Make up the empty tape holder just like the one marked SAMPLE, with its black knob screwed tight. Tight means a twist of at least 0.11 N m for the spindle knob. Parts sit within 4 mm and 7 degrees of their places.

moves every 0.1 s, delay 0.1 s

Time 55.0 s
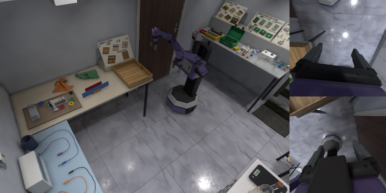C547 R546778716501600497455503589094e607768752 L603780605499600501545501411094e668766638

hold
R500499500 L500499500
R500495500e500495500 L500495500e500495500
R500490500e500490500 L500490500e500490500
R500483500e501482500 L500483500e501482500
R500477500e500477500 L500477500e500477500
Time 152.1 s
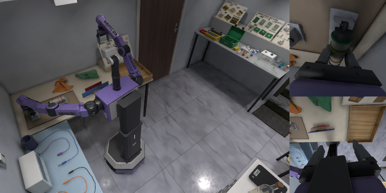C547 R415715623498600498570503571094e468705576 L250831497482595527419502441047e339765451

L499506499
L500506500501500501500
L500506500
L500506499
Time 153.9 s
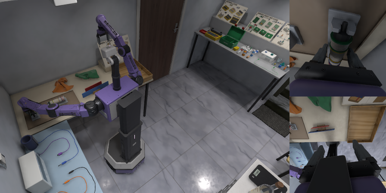C547 R415715623498600498570503571094e468705576 L250834497481594528420501441064e339766451

L499466500
L502453499
L506442499
L514437497500500500530
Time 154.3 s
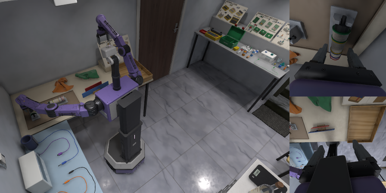C547 R415715623498600498570503571094e469704576 L250822496481594528420501441064e340762447

L523437495
L529443493e510482460
L529452492
L524462493
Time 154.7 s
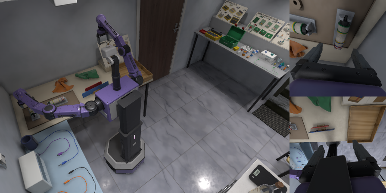C547 R415715623498600498570503571094e468705576 L257804495480594528420501441094e342755436

L518473495
L512483497
hold
hold
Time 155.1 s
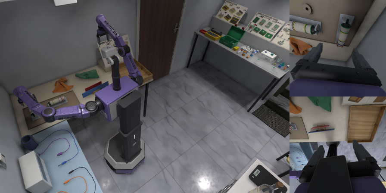C547 R415715623498600498570503571094e468705576 L262797493480594528420501441094e344754431

hold
hold
hold
hold
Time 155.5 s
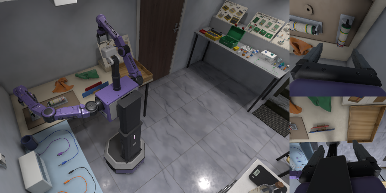C547 R415715623498600498570503571094e468705576 L262797493481594528420501441094e344754431

hold
hold
hold
hold
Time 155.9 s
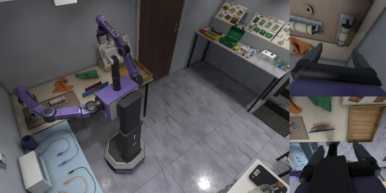C547 R415715623498600498570503571094e468705576 L262797493481594528419501441094e344754431

done
